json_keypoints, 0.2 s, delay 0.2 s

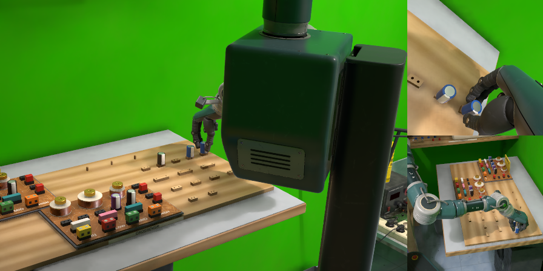R 390 -618 43, 0 0 -100, 85 -53 0, 17, tips 15 30 125, 24 60 126, 7 63 126, -10 41 66, -21 39 59. Base. Camera -150 931 705, 31 -88 -36, -94 -35 4
{"arm": {"points": [389.9, -617.6, 163.5, 374.3, -607.9, 43.5, 405.8, -627.6, 43.5], "thumb": [14.9, 29.8, 125.2], "index": [23.8, 60.5, 125.9], "middle": [6.6, 63.4, 125.7], "ring": [-9.8, 40.7, 66.3], "little": [-21.4, 39.2, 59.2]}, "base": [0.0, 0.0, 0.000]}

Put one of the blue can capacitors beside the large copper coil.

{"arm": {"points": [390.9, -617.5, 170.5, 382.4, -612.3, 50.5, 399.4, -622.9, 50.6], "thumb": [16.9, 48.7, 119.2], "index": [22.8, 54.5, 122.9], "middle": [5.5, 54.4, 121.7], "ring": [-9.8, 40.7, 62.2], "little": [-20.4, 39.2, 56.2]}, "base": [-0.1, 0.0, 0.000]}
